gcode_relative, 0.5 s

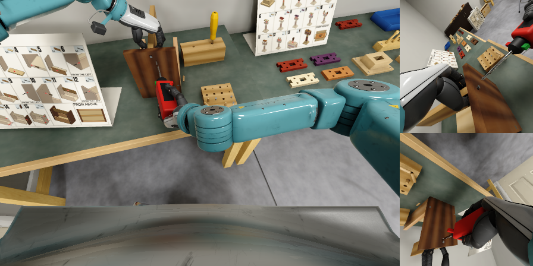R 443 84 988, 94 33 -5, -23 53 -82, 33, tips -2 24 121, 22 69 125, 5 75 126. L 624 153 991, 7 3 -100, -31 95 0, 10, tips 5 -32 123, 21 -55 124, 2 -59 126. Base. Head 0 62. Camera 125 0 1364, 47 0 -88, 0 -100 0

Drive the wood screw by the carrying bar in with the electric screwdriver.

T1 G91 G1 X0.0 Y0.0 Z0.0 A0.0 B0.0 C0.0 S17.6
T1 M100 (thumb) -1.9 0.3 -0.5
T2 G91 G1 X14.8 Y6.3 Z-0.5 A0.1 B-0.1 C8.0 S0.0
T2 M100 (middle) 0.1 0.7 -0.9
